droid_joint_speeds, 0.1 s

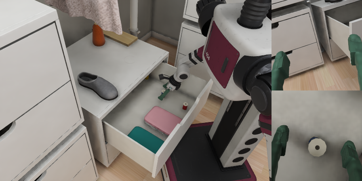R joints -36 25 76 -157 19 18, 137 -381 36, 38 -22 -90, -49 -87 0, 90. L joints -11 43 61 141 -82 62, 299 326 232, 53 -84 -7, -84 -54 3, 100. Torso joints 494. Camera 461 520 1020, -12 -69 -72, -99 15 1

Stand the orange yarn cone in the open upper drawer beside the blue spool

[-0.41, 0.30, 1.04, -0.19, 0.58, 0.58, 0.10, 0.00, 0.00, 0.00, 0.00, 0.00, 0.00, 0.00, 0.000]
